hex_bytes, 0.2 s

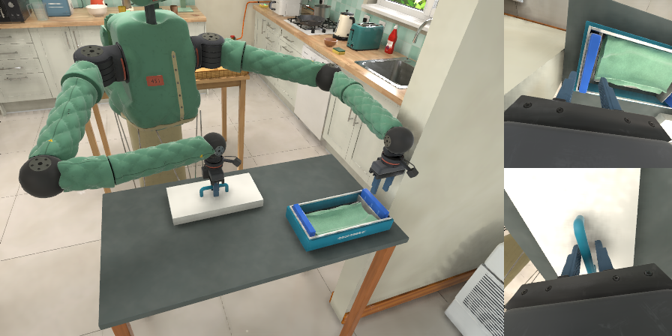R -106 823 925, 0 100 0, 33 0 -94, 27. L 495 741 871, 0 100 0, -94 0 -33, 42. Base. Camera 876, 3 61 79, 100 -4 0

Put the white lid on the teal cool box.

8038008048047F97FFFFF8008008008008008009F5800800800
